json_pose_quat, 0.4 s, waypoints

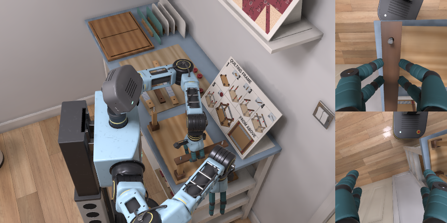R 360 -251 1137, 0 0 -100, 0 100 0, 112, tips 19 -66 131, 19 66 131, -19 66 131, -19 -66 131. L 344 16 979, 2 0 -100, -29 96 -1, 23, tips 18 20 130, 19 -20 130, -19 -19 130, -19 20 130. Base. Camera 123 -807 2259, 8 64 -76, 99 -11 1
{"right": {"position": [0.360, -0.251, 1.137], "rotation": [0.001, 0.000, -1.000, -0.001], "gripper": 0.112, "thumb": [0.019, -0.066, 0.131], "index": [0.019, 0.066, 0.131], "middle": [-0.019, 0.066, 0.131], "ring": [-0.019, -0.066, 0.131]}, "left": {"position": [0.344, 0.016, 0.979], "rotation": [0.007, -0.148, 0.989, -0.003], "gripper": 0.023, "thumb": [0.018, 0.020, 0.130], "index": [0.019, -0.020, 0.130], "middle": [-0.019, -0.019, 0.130], "ring": [-0.019, 0.020, 0.130]}, "base": [0.000, 0.000, 0.000]}

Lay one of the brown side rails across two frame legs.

{"right": {"position": [0.360, -0.252, 1.137]}, "left": {"position": [0.347, 0.031, 1.003], "rotation": [0.006, -0.179, 0.984, -0.002], "gripper": 0.038, "thumb": [0.018, 0.029, 0.130], "index": [0.019, -0.029, 0.130], "middle": [-0.019, -0.029, 0.131], "ring": [-0.019, 0.029, 0.130]}}
